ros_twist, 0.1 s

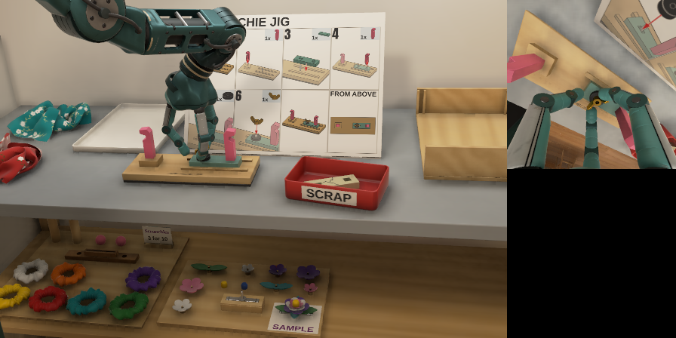R 458 -183 58, -1 1 -100, 18 -98 -1, 28, tips 0 -23 152, 19 11 152, -19 11 152. Camera -575 -635 541, 86 28 -43, 28 -96 -6

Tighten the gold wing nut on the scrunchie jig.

twist: {linear: {x: 0.000, y: 0.000, z: 0.000}, angular: {x: 0.00, y: 0.00, z: 0.00}}
gripper: {position: 0.024}
thumb: {thumb_x: 0.000, thumb_y: 0.000, thumb_z: 0.000}
index: {index_x: 0.000, index_y: 0.000, index_z: 0.000}
middle: {middle_x: 0.000, middle_y: 0.000, middle_z: 0.000}
